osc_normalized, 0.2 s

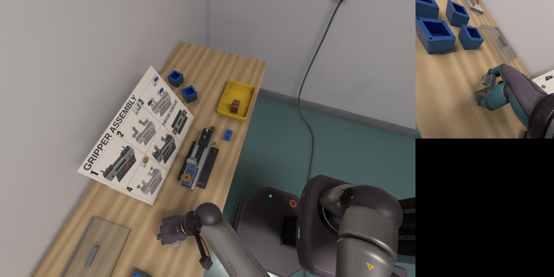R 520 220 15, 2 1 -100, 84 54 2, 34, tips 15 22 124, 23 70 126, 7 71 125, -10 40 66, -22 39 60. Camera 418 182 764, 14 -43 -89, -95 -32 0

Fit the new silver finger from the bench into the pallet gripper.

[0.000, 0.000, 0.000, 0.000, 0.000, 0.000, 0.46, 0.000, 0.010, 0.000, 0.000, -0.016, 0.000, 0.000, -0.012, 0.000, 0.000, 0.000, 0.000, 0.000, 0.000, 0.000]
